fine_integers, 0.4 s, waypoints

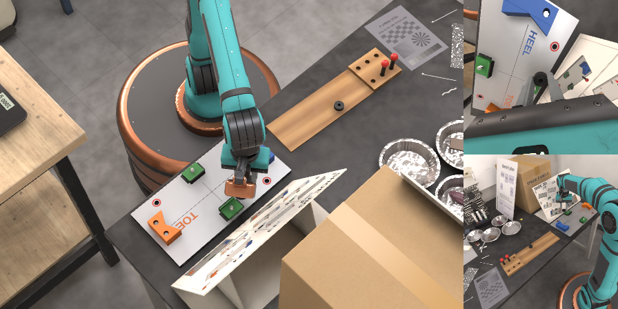R 442 -397 100, 0 1 -100, 92 38 0, 27. Camera 861 -1051 1528, -29 42 -86, 85 52 -4
44237,-39687,10047,-17474,-26072,-125,2670

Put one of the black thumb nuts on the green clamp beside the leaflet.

43485,-46056,7543,-17897,-25770,-110,0
